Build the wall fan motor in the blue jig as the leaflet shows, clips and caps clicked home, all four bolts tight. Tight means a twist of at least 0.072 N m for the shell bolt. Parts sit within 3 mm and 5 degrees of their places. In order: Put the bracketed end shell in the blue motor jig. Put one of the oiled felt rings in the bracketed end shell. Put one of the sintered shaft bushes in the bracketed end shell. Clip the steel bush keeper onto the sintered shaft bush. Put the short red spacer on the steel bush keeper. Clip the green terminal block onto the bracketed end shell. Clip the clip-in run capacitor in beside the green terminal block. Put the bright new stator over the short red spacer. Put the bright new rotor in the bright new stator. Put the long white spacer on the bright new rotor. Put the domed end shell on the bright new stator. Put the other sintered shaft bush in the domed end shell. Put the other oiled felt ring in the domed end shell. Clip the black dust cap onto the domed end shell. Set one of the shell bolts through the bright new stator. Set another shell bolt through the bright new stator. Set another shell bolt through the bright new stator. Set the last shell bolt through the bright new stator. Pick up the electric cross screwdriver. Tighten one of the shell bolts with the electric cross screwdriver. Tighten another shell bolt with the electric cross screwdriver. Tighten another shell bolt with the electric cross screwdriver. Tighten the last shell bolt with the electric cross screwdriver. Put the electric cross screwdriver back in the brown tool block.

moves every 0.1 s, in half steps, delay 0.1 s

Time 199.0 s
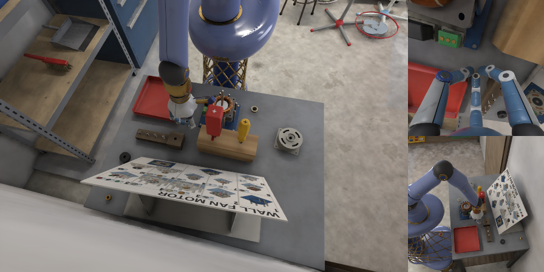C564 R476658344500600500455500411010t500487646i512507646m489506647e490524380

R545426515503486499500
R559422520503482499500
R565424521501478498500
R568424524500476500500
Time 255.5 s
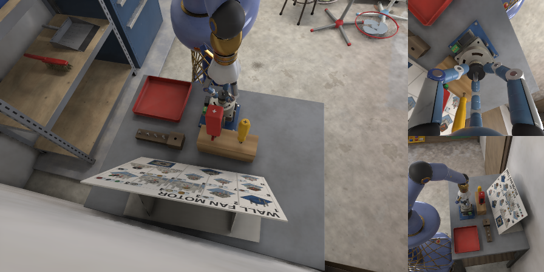C564 R508635355500600501599500515032t500476646i521512646m479511647e483512404

R499518502
R500510500
hold
hold
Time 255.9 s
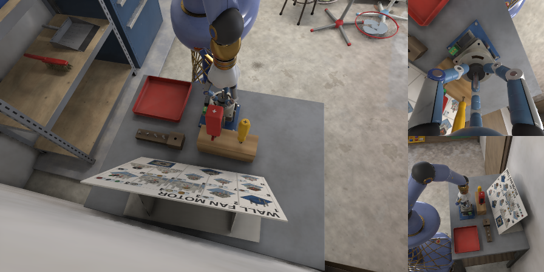C564 R508639355500600501599500515032t500476646i521512646m479511647e483514401

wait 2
Rt500502499i498498499m502499499
Rt500501500i499500500m501500500
Rt500499500i501501500m499500500
Rt500498500i502501500m498501500
Rt500498500i502501500m498501500
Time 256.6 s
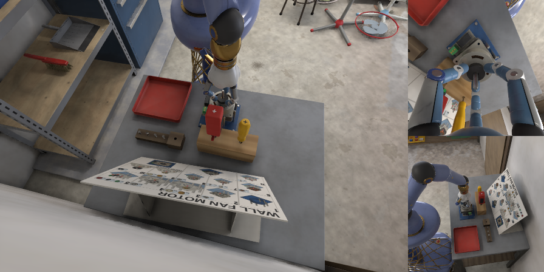C564 R508639355500600501599500515034t500475647i522513647m478511647e483514401

Rt500497500i503501500m498502500
Rt500496500i503502500m496503500
hold
hold
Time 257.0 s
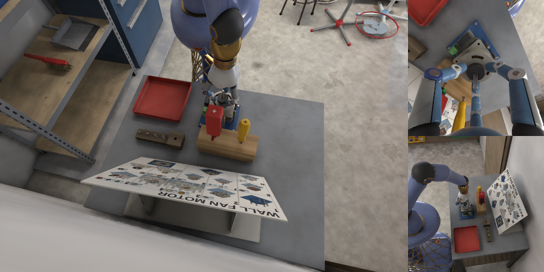C564 R508639355500600501599500515043t500470647i526515646m474514647e483514401

hold
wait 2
R500496500
R499486502
R499484502
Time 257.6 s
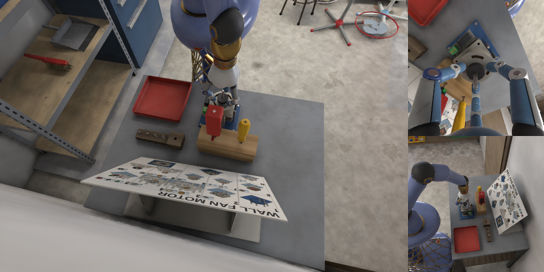C564 R508638355500600501599500515045t500470647i526515646m473515647e483514401

R500490500
hold
hold
hold
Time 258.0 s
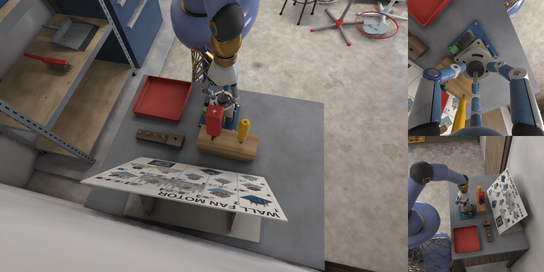C564 R508636355500600501599500515045t500470647i526515646m473515647e483513403

hold
R500496500
R500494500t500503500i498499500m503499500
R499494502t500509500i493496500m508496500
Rt500512500i490494500m511494500
R500500500t500512500i490494500m511494500
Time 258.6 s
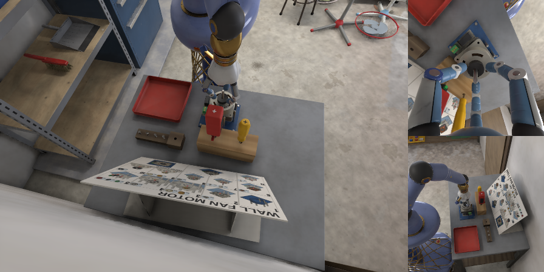C564 R508636355500600501599500515039t500473647i524514647m476514647e483512403

Rt500506500m505497500
Rt500504500i495497500m505497500
Rt500503499i497498499m504498498
Rt500508496i491495495m511494494
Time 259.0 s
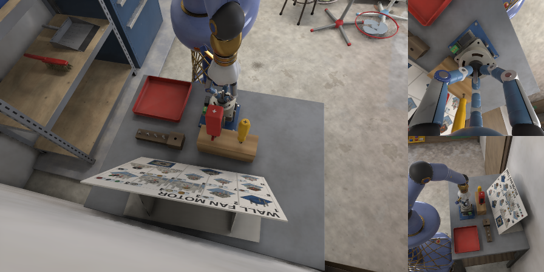C564 R508636355500600501599500515015t500485647i514508647m486508647e483512403

Rt500501500i499499500m501500500
R500506500t500498501
R503512499t500499500i500500501m499500500
R503516499t500505498i494497497m506496497
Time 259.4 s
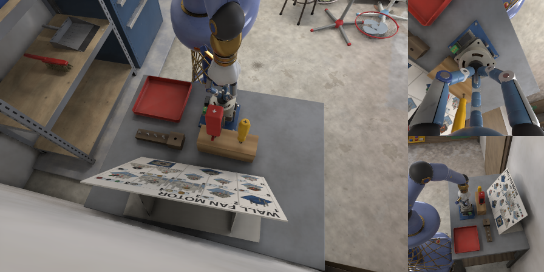C564 R508637355500600501599500515010t500487646i512506646m489507646e483513402

R501514498t500499501i500501501m499500501
R500514500i502501502
R501510498t500496502i504502502m496502502
R501498498t500496502m495503502
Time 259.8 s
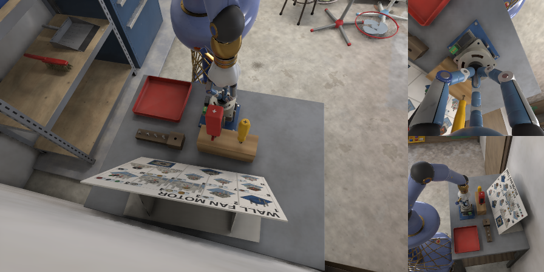C564 R508637355500600500599500515005t500489645i509505645m491505645e483513402

R501484498t500495503i505503503m495503503
R500474500
R499474502t500499500i500501500m500500501
R500484500t500502499i499499499m501499499
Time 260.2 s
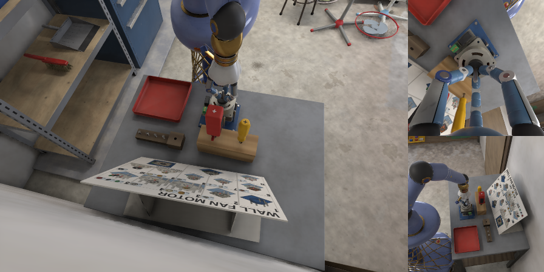C564 R508635355500600500599500515016t500484648i514508648m486508648e483512404

Rm502499499
R500498500
Ri499500500
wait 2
R496480499
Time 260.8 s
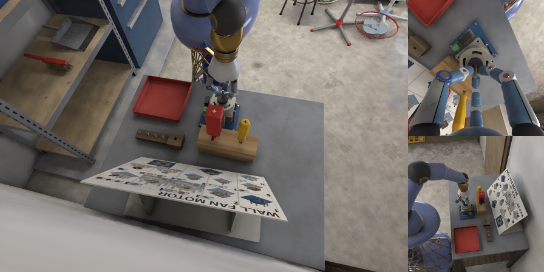C564 R508633355500600501599500515012t500486647i512507647m488507647e483511405

R486462496t500498500i502501500m498501500
R454466489500504500500
R422482480500510500500t500498500
R404504475500516500500
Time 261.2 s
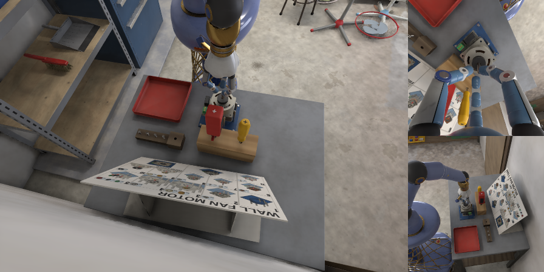C564 R504627354500600500599500514015t500485647i513508647m487508647e481509409

R400522474500522500500
R400534474500526500500
R401538475500528500500
R402540474499530502500
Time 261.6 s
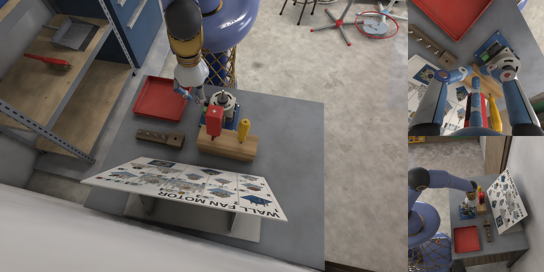C564 R481632348501600501600499497016t500484647i514508647m486508647e470514405

R402540474499530502500
R402540474499530502500
R401540475499530502500
R403542477499530502500
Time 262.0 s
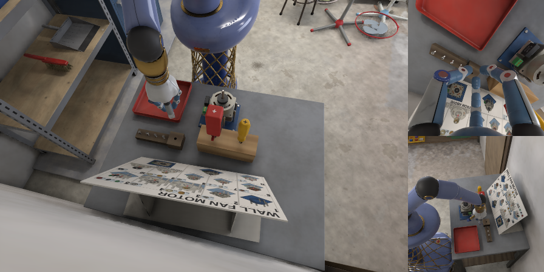C564 R460640342501600501597499475016t500484647i514508647m486508647e461522400

R406544476499526502500
R410544476499522502500
R419544480499518502500
R442538486499510502500
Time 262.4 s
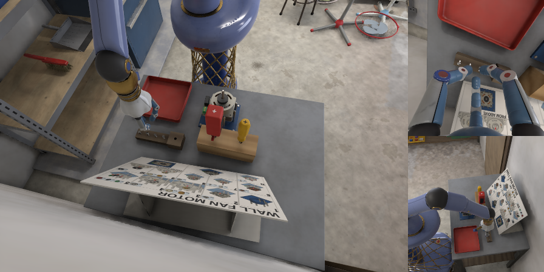C564 R443649338501600501591500460016t500484647i514508647m486508647e454530396

R468530491499504502500
R486516496
R497506498
hold
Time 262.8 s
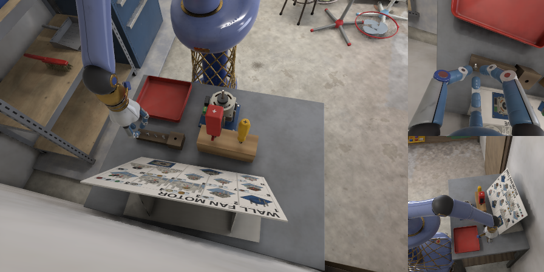C564 R434655336500600501589500455016t500484647i514508647m486508647e450536393

hold
R500500500
hold
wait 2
R500510500
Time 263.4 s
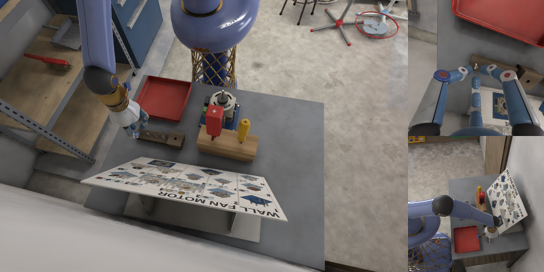C564 R434655336500600501589500455016t500484647i514508647m486508647e450536393

R499522502
R499526502
R500522500
R500514500497500501500
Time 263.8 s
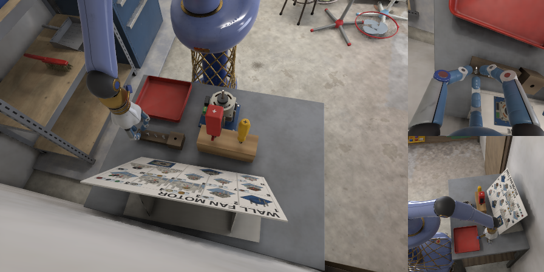C564 R434660336500600501589500455016t500484647i514508647m486508647e449539391

hold
hold
hold
Rt500505500i495497500m505497500
hold
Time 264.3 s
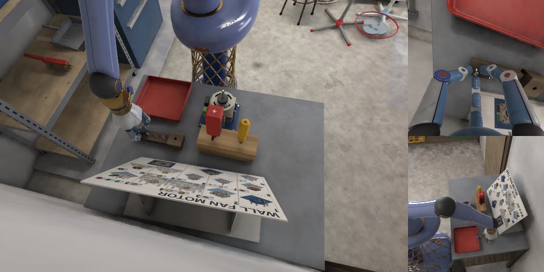C564 R434661336500600500589500455016t500484647i514508647m486508647e449539391

Rt500505500i495497500m505497500
Rt500505500i495497500m506497500
Rt500501499i498499499m502499499
Rt500503497i495497496m506497496
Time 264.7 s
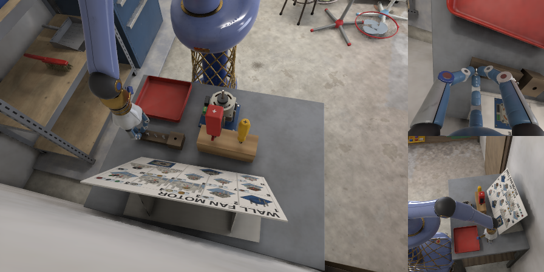C564 R434661336500600500589500455006t500489647i510506648m490506648e449539391

hold
Rt500504498i496497497m504497497
hold
hold
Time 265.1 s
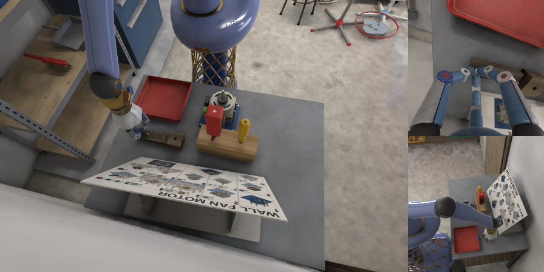C564 R434661336500600500589500455005t500489646i509505646m492505647e449539391

R500484500
R500468500
R502466501
R502474501
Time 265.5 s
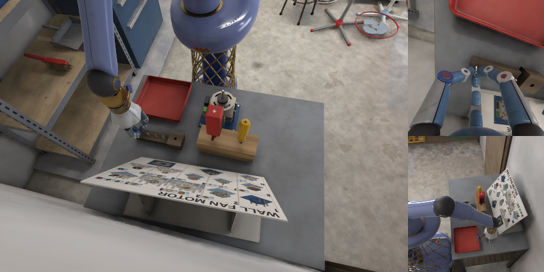C564 R434657336500600499589500455005t500489646i509505646m491505647e450536393

R500484500
hold
R500498500
hold
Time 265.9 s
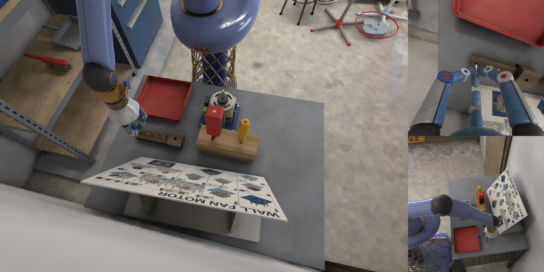C564 R434654336500600500589500455005t500489646i509505646m491505647e450535394

hold
R517486504501496498500
R538472508501490498500
R562468512501480498500
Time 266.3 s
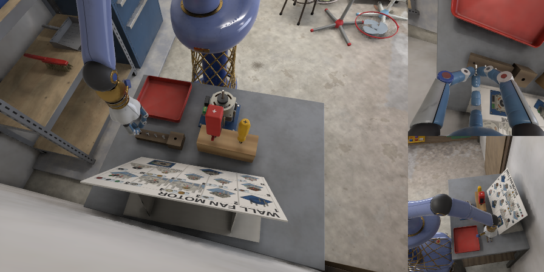C564 R438651337500600500591500458005t500489646i509505646m491505647e452532395

R577472515502470497500
R578476516502464494500
R574480515502462494500
R568484514502462494500
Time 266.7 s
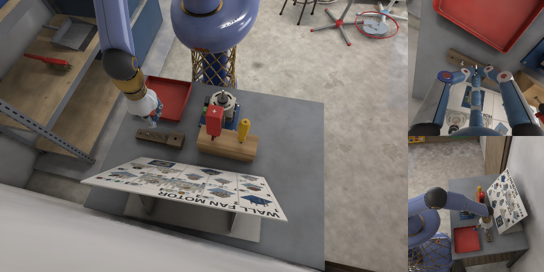C564 R452646339503600501597497477005t500489646i509505646m491505647e456527397

R564486511502462494500
R564484511500464493500
R563486513500464493500
R563486513500462493500
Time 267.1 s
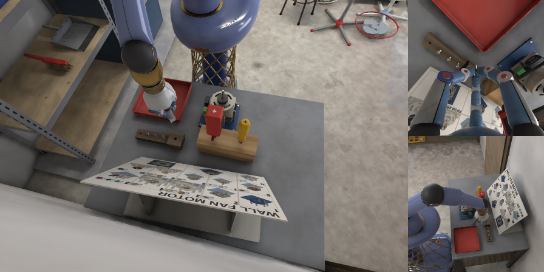C564 R467643342507600502599493508005t500489646i509505646m491505647e459523399

R564486511500462493500
R568486514498462492500
R572488514498462492500
R581488515498464492500
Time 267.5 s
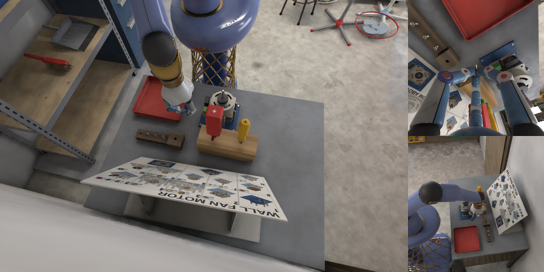C564 R480640345511599503594489532005t500489646i509505646m491505647e460522400

R581492515499470494500
R565500514498480496500
R542508509499490497500
R519508503501496498500
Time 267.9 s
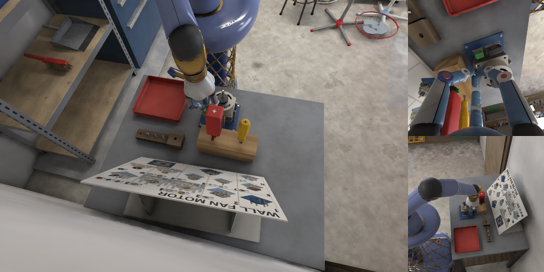C564 R495640348513599504586486550005t500489646i509505646m491505647e465521399

R506504502
hold
hold
hold
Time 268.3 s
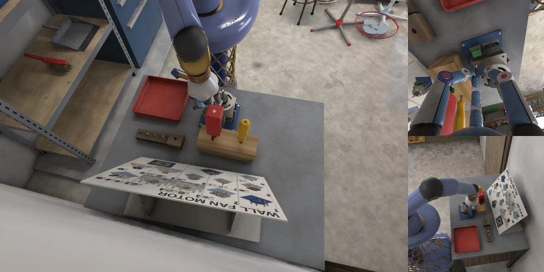C564 R496640348513599505585486550005t500489646i509505646m491505647e465521398

R500500500
R502502501
hold
R500502500
R497502501
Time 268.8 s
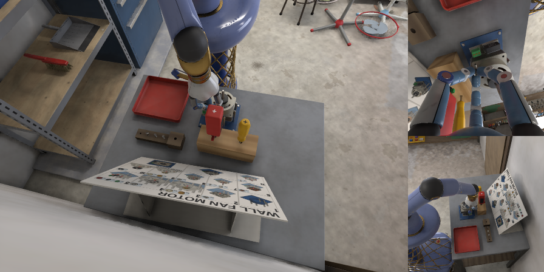C564 R496641348513599505585486550005t500489646i509505646m491505647e465521398

R500504500
R500504500
hold
hold
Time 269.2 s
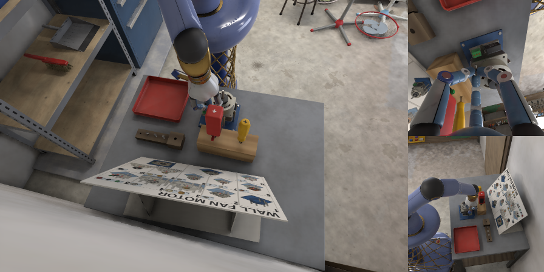C564 R496641348513599505585486550005t500489646i509505646m491505647e465521398

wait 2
R500502500
R500504500
R500504500
R502504501
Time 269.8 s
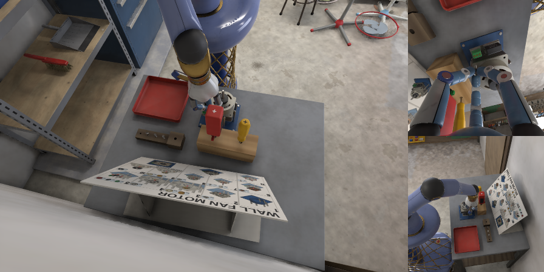C564 R496642348513599505585486550005t500489646i509505646m491505647e465522397

hold
R500502500t500503499i497499499m503497498
R500500500500498500500t500501500i499500500m501499500
R500500500t500499500i501500500m500501500
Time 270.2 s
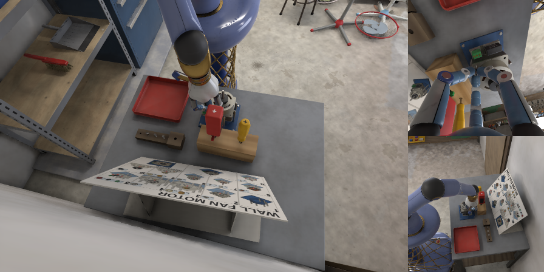C564 R496643348513599505585486551006t500488647i509506647m491505647e465522397

Rt500499500i501500500m499501500
Rt500498499i502501499m498501499
hold
Rt500499500i501501500
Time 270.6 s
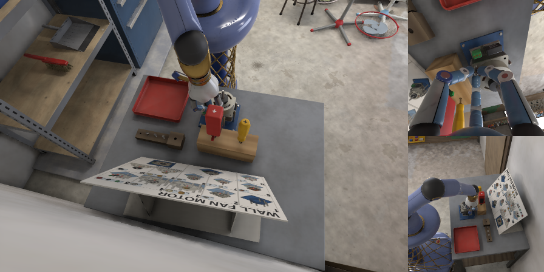C564 R496643348513599505585486551010t500487646i511506646m489506646e465522397

Rm498501500
hold
Ri501500500
R500498500
R497488501
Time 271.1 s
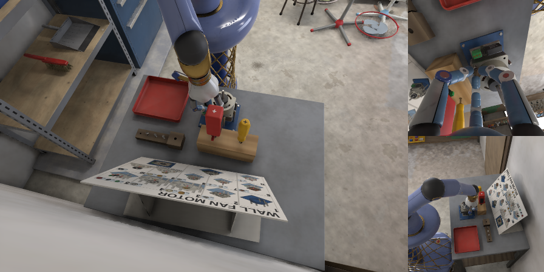C564 R496643348513599505585486551012t500486646i512507646m488507646e465522397

R496478499
R496476499
R498482499
R500490500
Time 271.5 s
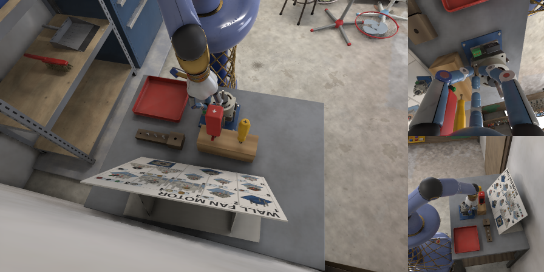C564 R496639348513599505585486551012t500486646i513507646m487507646e465520399

R500494500
hold
hold
hold
R485504497502506501500t500497500i502502500m498501500
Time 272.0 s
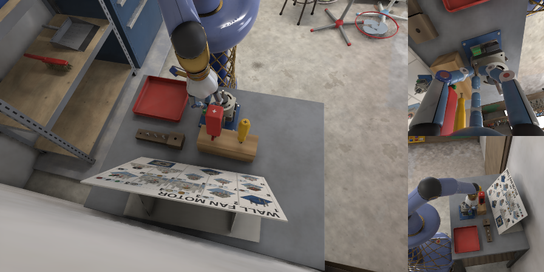C564 R496638348513599505585486551012t500486646i513507646m487507646e465520400

R471508493502512501500
R454512489501520503500t500498500
R442514486502526504500
R439514484503532507500
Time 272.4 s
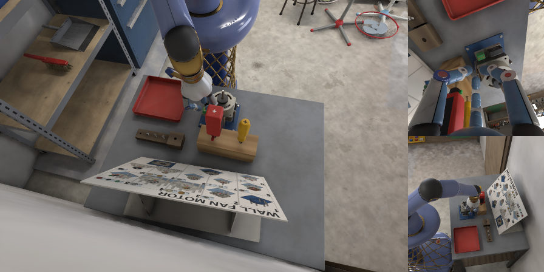C564 R489640346512599505590487541017t500483646i514508646m486508646e462521399

R441516485503536507500
R444514487501538506500
R447512489501538506500
R448512487500536507500
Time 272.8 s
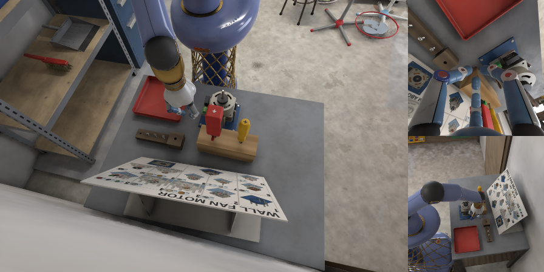C564 R476643343510599504598490516017t500483646i514509646m486508646e460523398

R451512487500536507500
R451512487501536506500
R450514489501536506500
R448514487500536507500
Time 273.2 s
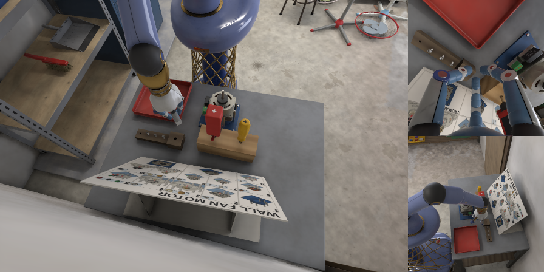C564 R466646341507600503599494490017t500483646i514509646m486508646e459526396

R448514487500538507500
R447514486498538506500
R442518486499536504500
R438522485499534504500
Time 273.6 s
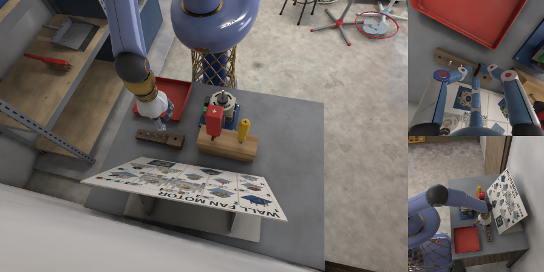C564 R454649338503600502593498463017t500483646i514509646m486508646e458529394

R438526485498532506500
R450526489498522503500
R467524492499512502500
R483516496
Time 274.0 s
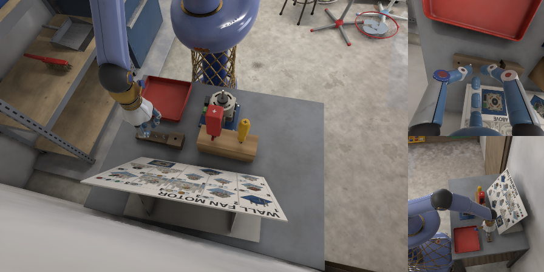C564 R444654335501600501585500447017t500483646i514509646m486508646e455533392

R494506498
R498500499499500502500
hold
hold
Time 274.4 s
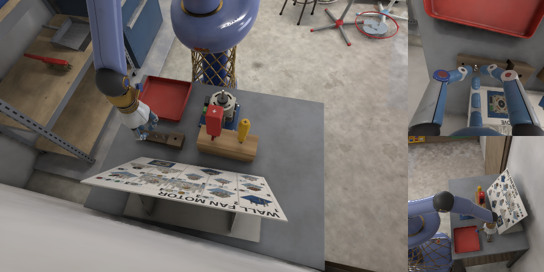C564 R441656335501600501584500445017t500483646i514509646m486508646e454535391

hold
R500510500
R498522499499500502500
R499524497
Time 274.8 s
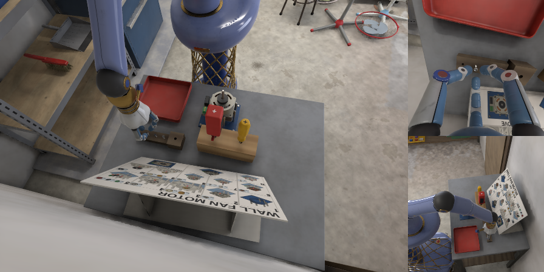C564 R441657335500600501584500445017t500483646i514509646m486508646e454536390

R501520498
R500512500
hold
R500500500
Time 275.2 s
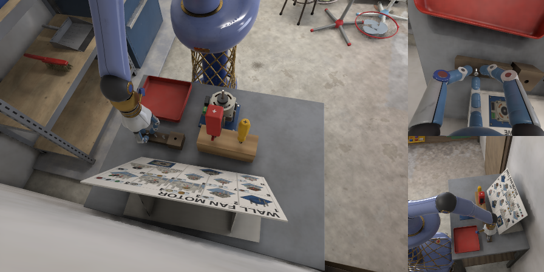C564 R441661334500600500584501445017t500483646i514509646m486508646e454538389

Rt500503500i498499500m502499500
Rt500505500i496498500m504498500
Rt500505500
Rt500505500i496497500m504498500
Rt500505500i496497500m504498500
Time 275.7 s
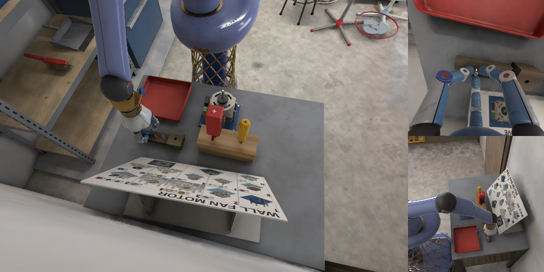C564 R441661334500600500584501445010t500488647i512507646m488506646e454539389

Rt500505500i496497500m504498500
Rt500502498i497498498m503498498
Rt500502498i495497497m504498497
hold
